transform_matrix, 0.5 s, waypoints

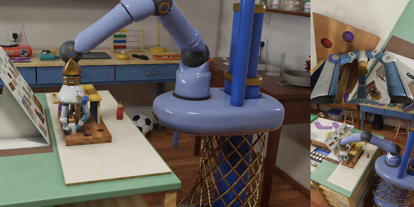R 558 148 55, 0 0 -100, 98 -17 0, 20, tips 0 -17 145, 16 9 145, -16 9 145. Base. Camera 696 1397 521, -31 -91 -29, -95 31 4
matrix: 0.174 0.985 0.003 0.558 0.985 -0.174 0.003 0.148 0.003 0.002 -1.000 0.055; gripper: 0.020; thumb: 0.000 -0.017 0.145; index: 0.016 0.009 0.145; middle: -0.016 0.009 0.145
base: 0.000 0.000 0.000

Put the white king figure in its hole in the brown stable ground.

matrix: 0.174 0.985 0.003 0.558 0.985 -0.174 0.003 0.149 0.004 0.002 -1.000 0.051; gripper: 0.021; thumb: 0.000 -0.019 0.146; index: 0.016 0.010 0.145; middle: -0.017 0.009 0.145
